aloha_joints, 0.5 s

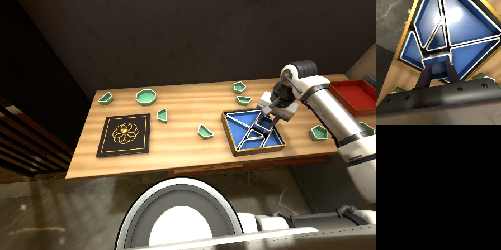R joints 100 90 -84 108 -88 95 -129, 571 -345 63, 0 0 -100, 68 73 0, 35. Torso joints 605. Base. Head -6 54. Camera 243 -8 547, 58 -6 -81, -10 -99 0
[1.745, 1.579, -1.471, 1.885, -1.532, 1.666, -2.250, 0.32, 0.605, 0.000, 0.000, 0.000, -0.104, 0.942]

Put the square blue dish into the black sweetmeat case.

[1.749, 1.563, -1.494, 1.892, -1.554, 1.650, -2.247, 0.34, 0.605, 0.000, 0.000, 0.000, -0.103, 0.942]
